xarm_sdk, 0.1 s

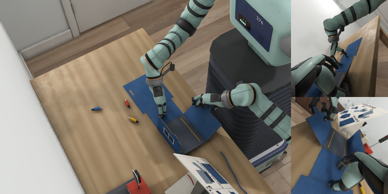R 433 -50 774, 0 0 -100, 34 94 0, 40, tips 13 13 104, 17 65 105, 4 65 105. L 312 48 814, 27 -21 -94, -76 56 -34, 27, tips 13 -12 91, 13 -67 91, 5 -37 62. Base. Camera 789 635 2042, -22 -50 -84, -88 48 -6
right.set_servo_cartesian([432.6, -50.0, 773.7, 179.8, 0.1, 160.2])
right.set_gripper_position(418)
right.move_thumb(12.8, 13.0, 104.1)
right.move_index(17.4, 65.3, 105.1)
right.move_middle(3.6, 65.3, 105.0)
left.set_servo_cartesian([311.9, 48.3, 814.1, -160.2, -0.4, -126.8])
left.set_gripper_position(290)
left.move_thumb(13.1, -11.6, 90.6)
left.move_index(13.3, -66.6, 91.2)
left.move_middle(5.2, -36.7, 62.5)
base.move(0.0, 0.0, 0.0)

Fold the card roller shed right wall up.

right.set_servo_cartesian([432.4, -51.2, 764.9, 180.1, 0.0, 160.1])
right.set_gripper_position(384)
right.move_thumb(15.1, 16.2, 103.5)
right.move_index(18.0, 64.3, 105.7)
right.move_middle(3.4, 66.2, 105.6)
left.set_servo_cartesian([324.3, 49.3, 826.7, -160.3, -0.5, -126.8])
left.set_gripper_position(293)
left.move_thumb(12.8, -11.9, 90.5)
left.move_index(13.3, -66.7, 91.3)
left.move_middle(5.2, -36.5, 63.2)
